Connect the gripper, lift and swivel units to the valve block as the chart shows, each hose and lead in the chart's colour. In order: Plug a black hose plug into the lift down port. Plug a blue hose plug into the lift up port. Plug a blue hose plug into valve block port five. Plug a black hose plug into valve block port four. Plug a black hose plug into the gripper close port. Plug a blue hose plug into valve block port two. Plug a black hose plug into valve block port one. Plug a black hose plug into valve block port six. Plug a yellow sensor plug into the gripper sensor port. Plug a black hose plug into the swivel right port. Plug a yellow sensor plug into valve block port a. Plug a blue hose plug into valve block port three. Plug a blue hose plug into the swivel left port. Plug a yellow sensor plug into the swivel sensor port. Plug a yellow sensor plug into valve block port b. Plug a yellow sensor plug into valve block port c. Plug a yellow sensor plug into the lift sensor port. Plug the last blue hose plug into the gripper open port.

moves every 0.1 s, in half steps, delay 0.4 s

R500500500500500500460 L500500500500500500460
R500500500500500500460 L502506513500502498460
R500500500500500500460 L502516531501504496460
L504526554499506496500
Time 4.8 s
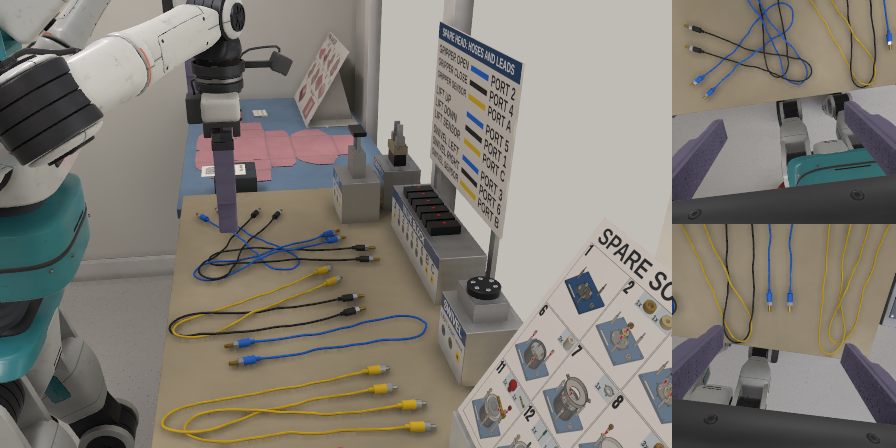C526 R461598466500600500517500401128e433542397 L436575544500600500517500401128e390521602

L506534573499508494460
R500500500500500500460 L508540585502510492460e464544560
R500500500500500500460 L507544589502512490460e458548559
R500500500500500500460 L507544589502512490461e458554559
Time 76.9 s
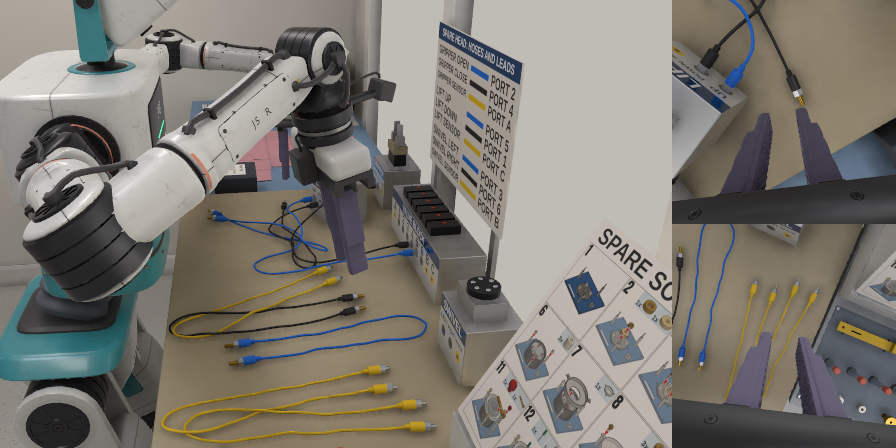C526 R505602434518598508540500408027e447566377 L472649622502599486405507532027e397577643

L465500478498538500500
L463498478498536500500
L463498478498536500500
L465500478498536502500
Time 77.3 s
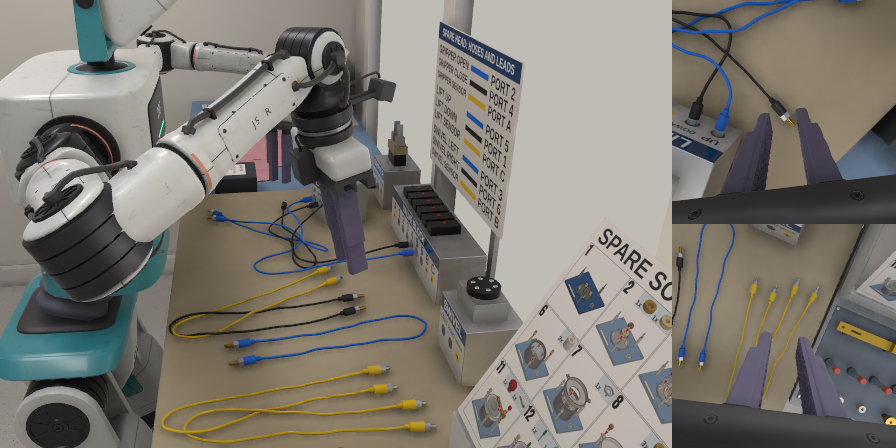C526 R505602434518598508540500408027e447566377 L464648617499599485418508557027e392577643

L465500478498538502500
L465498478498538502500
L463498476498536502500
L463498476498536502500
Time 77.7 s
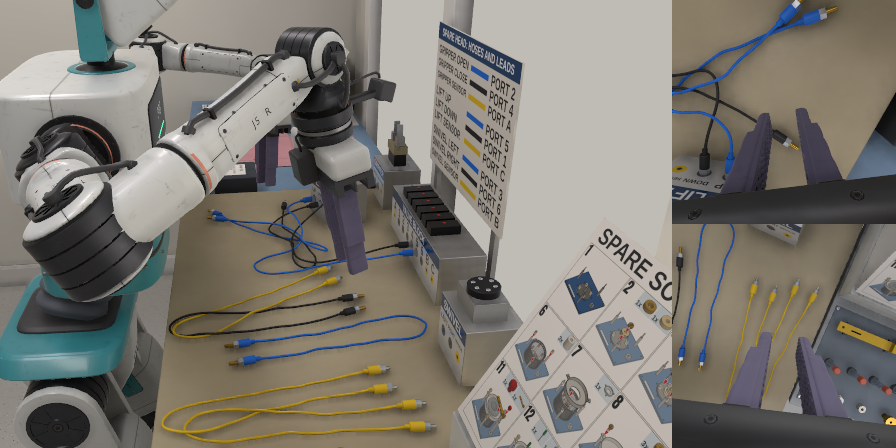C526 R505602434518598508540500408027e447566377 L456648612495599485437509578027e387578643

L465500478498538502500
L465500478498538502500
L465500478498536502500
L467500480498534502500
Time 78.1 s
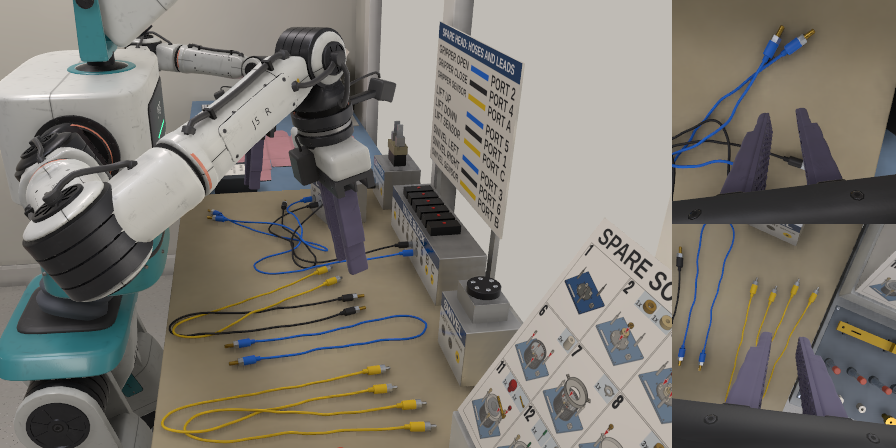C526 R505602434518598508540500408027e447566377 L448648607490598486462510592027e385578642

L480500489498520500500
L493500495500506500500
hold
hold
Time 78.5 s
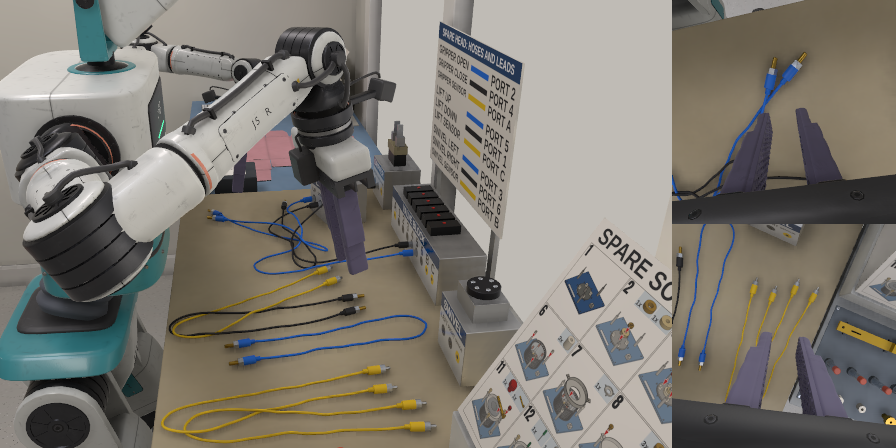C526 R505602434518598508540500408027e447566377 L440648602485598488492511599027e382578642

hold
hold
L500500502
hold
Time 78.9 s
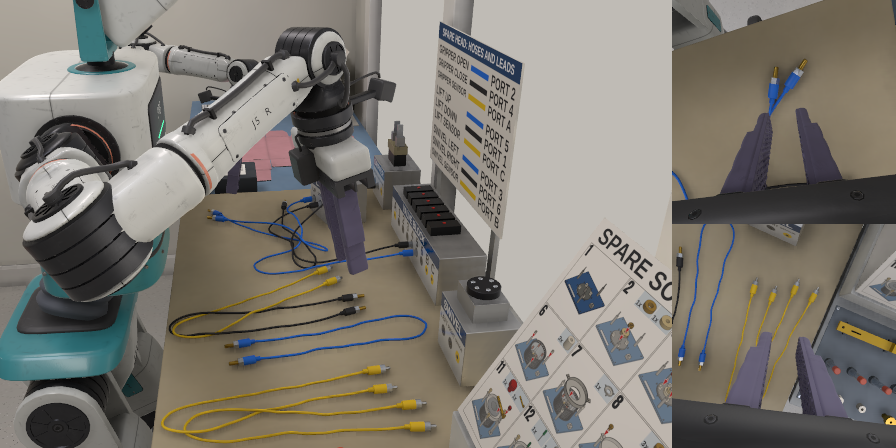C526 R505602434518598508540500408027e447566377 L439648601485598489495511599027e382578642

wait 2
L485504491498516500500
L472506483498530502500
L471510481498530502500
L476512484500524500500
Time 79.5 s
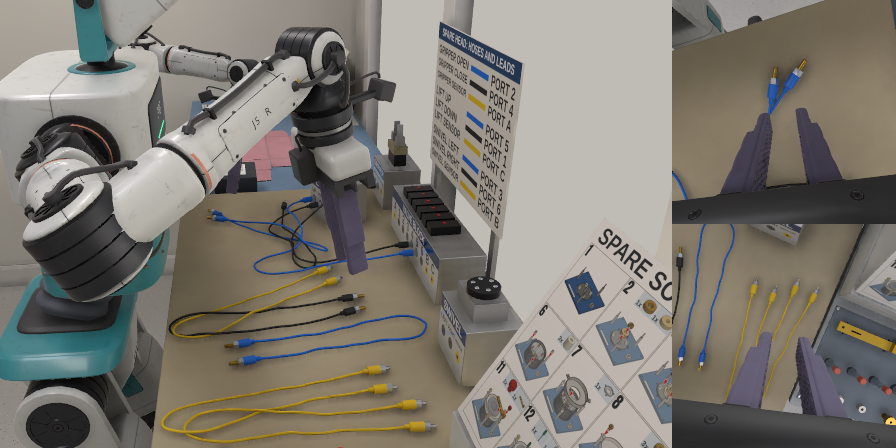C526 R505602434518598508540500408027e447566377 L439648601485598489495511599027e381578642

L482518489500520500500
L487522492498514500500
L493514495498508500500
L498504500500502500500
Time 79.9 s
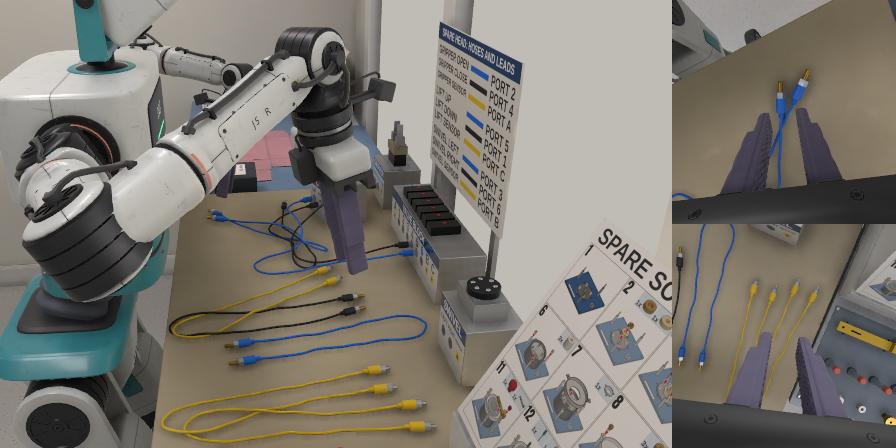C526 R505602434518598508540500408027e447566377 L433650598482598491515512598027e380578642

L500500500
hold
L502500498
L520500489
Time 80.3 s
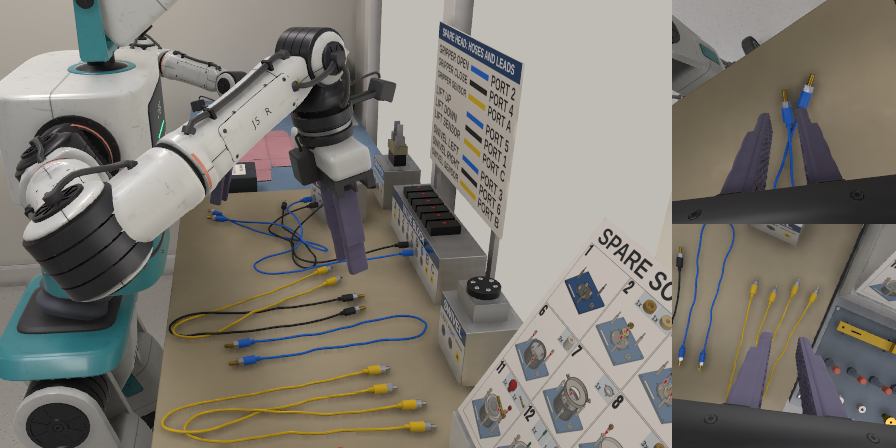C526 R505602434518598508540500408027e447566377 L431653597482598492523512597027e380579642

L537502482500502500500
L537516484
L526530488500502500500
L511540494
L502542498
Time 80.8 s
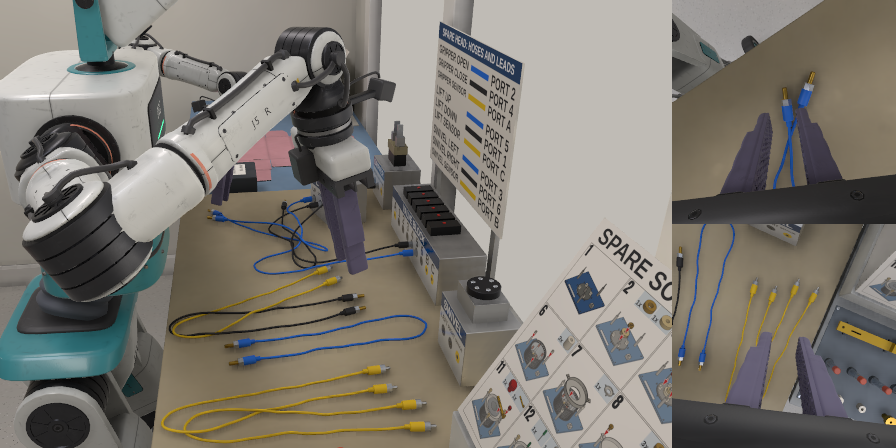C526 R505602434519598508540500408027e447566377 L434653595482598492522512597027e386579642

L493534503
L487524506
L480512509
L478502511
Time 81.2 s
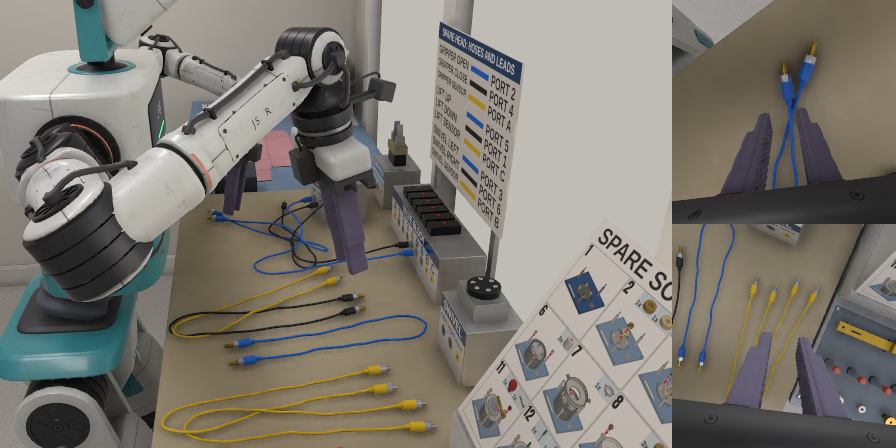C526 R505602434519598508540500408027e447566377 L439658593481598492523512596027e392580643

L474502512
L476502510
L483502505
L491502503
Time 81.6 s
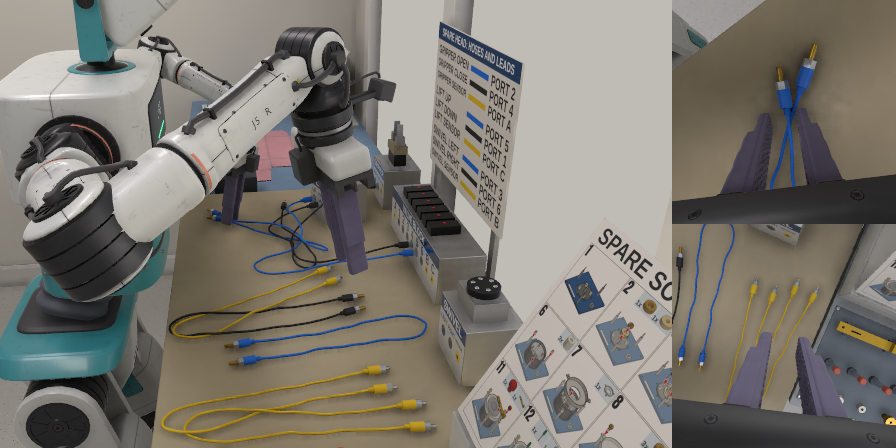C526 R505602434518598508540500408027e447566377 L437664594482598492524512596027e390580643

hold
hold
hold
hold
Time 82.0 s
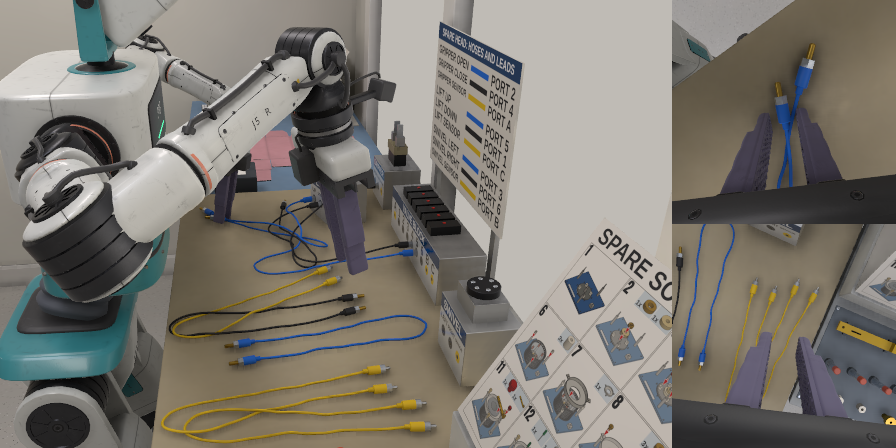C526 R505602434518598508540500408027e447566377 L432664596482598492524512596027e384579642

hold
L494502501500496502500
L491502503500494502500
L489502502500494502500
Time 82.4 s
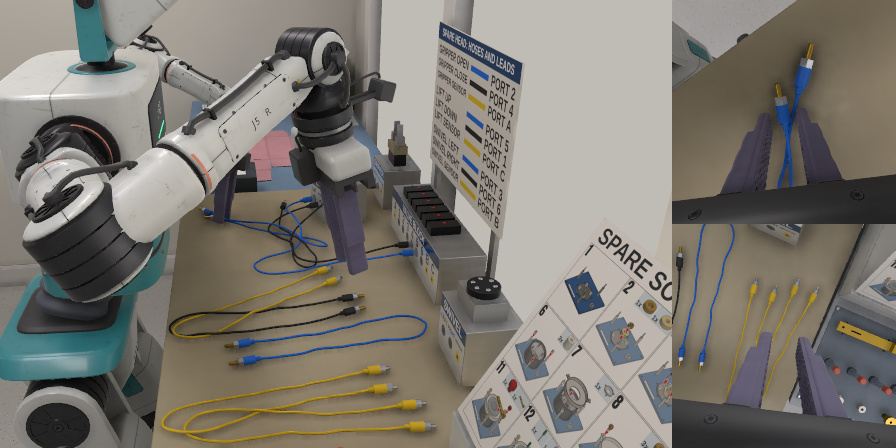C526 R505602434518598508540500408027e447566377 L432664596482598492524512596027e384579642

L491502503
L494502501500496500500
hold
hold
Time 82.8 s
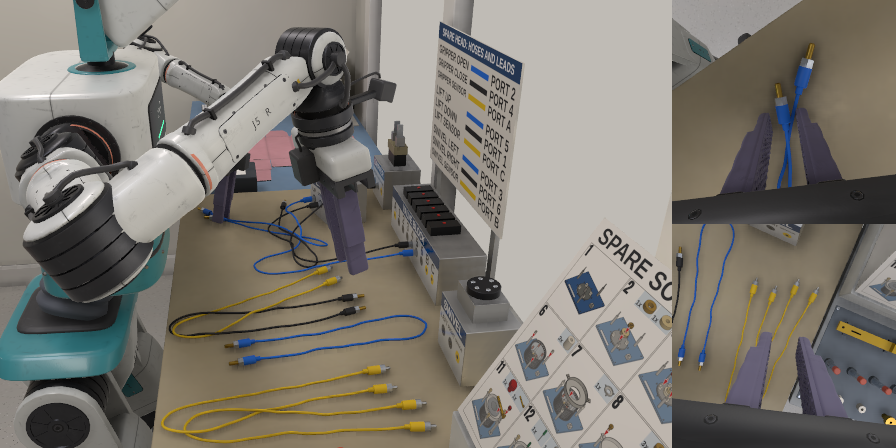C526 R505602434518598508540500408027e447566377 L432664596482598492522512597027e383579642

L498502502500500502473
hold
hold
hold
